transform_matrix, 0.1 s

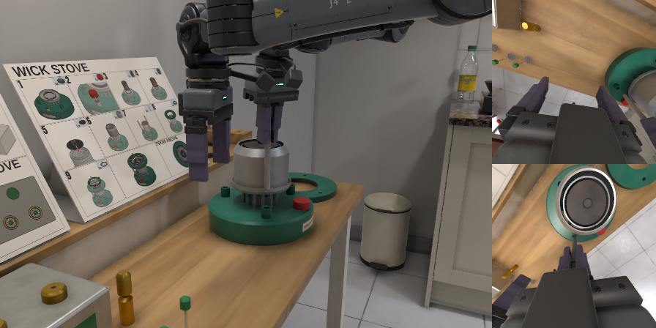R 236 102 224, 12 -7 -99, -49 -87 1, 11. L 242 290 212, 0 0 -100, 24 -97 0, 94. Base. Camera -135 834 400, 48 -83 -27, -87 -50 0
right matrix: 0.863 -0.491 0.118 0.236 -0.485 -0.871 -0.075 0.102 0.139 0.007 -0.990 0.224; gripper: 0.011
left matrix: 0.970 0.244 -0.001 0.242 0.244 -0.970 0.000 0.290 -0.001 0.000 -1.000 0.212; gripper: 0.094
base: 0.000 0.000 0.000

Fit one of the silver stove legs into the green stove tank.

right matrix: 0.864 -0.489 0.119 0.236 -0.484 -0.872 -0.072 0.102 0.139 0.004 -0.990 0.207; gripper: 0.000
left matrix: 0.970 0.243 -0.001 0.242 0.243 -0.970 -0.001 0.290 -0.001 0.001 -1.000 0.212
